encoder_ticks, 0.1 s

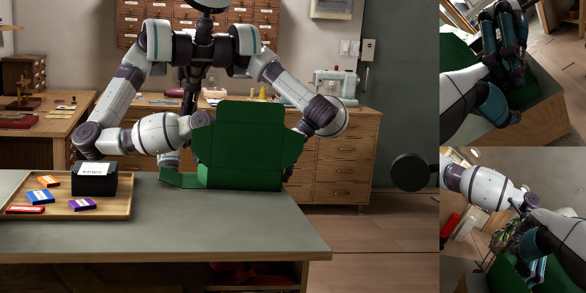R joints 62 33 -52 117 25 -27 24, 691 107 947, 46 55 -70, 45 53 72, 0, tips 23 63 149, 30 75 157, 6 67 155. L joints 81 32 -46 85 89 -88 -60, 747 107 886, 0 1 -100, 18 98 1, 37, tips 21 -32 153, 29 -90 154, 6 -88 155. Torso joints 435. Base. Camera 2173 -510 1361, -93 27 -24, 27 96 6
2751,2428,1458,3378,2329,1739,2317,0,23,63,149,30,75,157,6,67,155,2967,2413,1519,3010,3059,1042,1363,37,21,-32,153,29,-90,154,6,-88,155,435,0,0,2048

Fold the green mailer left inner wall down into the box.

2752,2426,1452,3367,2330,1739,2314,0,22,57,152,29,65,154,6,62,153,2969,2410,1519,3003,3059,1041,1359,36,22,-31,153,29,-85,154,6,-88,155,434,0,0,2048
